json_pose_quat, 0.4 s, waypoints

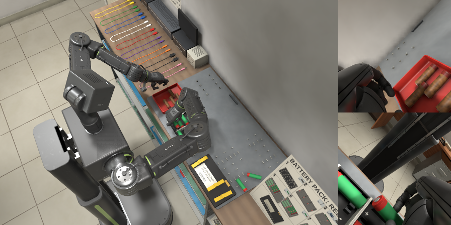R 397 71 52, 6 11 -99, -100 -4 -6, 7, tips 15 25 91, 15 51 92, 5 37 53, -8 36 47, -18 35 43. L 430 272 101, 10 -1 -99, -99 10 -10, 13, tips 14 -21 90, 14 -57 92, 5 -36 62, -9 -34 55, -18 -32 50. Base. Camera 103 -617 1370, 19 49 -85, 88 -47 -7
{"right": {"position": [0.397, 0.071, 0.052], "rotation": [0.060, -0.720, 0.691, 0.019], "gripper": 0.007, "thumb": [0.015, 0.025, 0.091], "index": [0.015, 0.051, 0.092], "middle": [0.005, 0.037, 0.053], "ring": [-0.008, 0.036, 0.047], "little": [-0.018, 0.035, 0.043]}, "left": {"position": [0.430, 0.272, 0.101], "rotation": [0.034, -0.671, 0.739, -0.039], "gripper": 0.013, "thumb": [0.014, -0.021, 0.090], "index": [0.014, -0.057, 0.092], "middle": [0.005, -0.036, 0.062], "ring": [-0.009, -0.034, 0.055], "little": [-0.018, -0.032, 0.050]}, "base": [0.000, 0.000, 0.000]}

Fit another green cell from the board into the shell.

{"right": {"position": [0.397, 0.071, 0.045], "rotation": [0.061, -0.720, 0.691, 0.018], "gripper": 0.000, "thumb": [0.015, 0.031, 0.088], "index": [0.016, 0.045, 0.089], "little": [-0.018, 0.034, 0.043]}, "left": {"position": [0.430, 0.271, 0.102], "rotation": [0.034, -0.672, 0.739, -0.037], "gripper": 0.012, "thumb": [0.015, -0.023, 0.090], "index": [0.014, -0.056, 0.091]}}
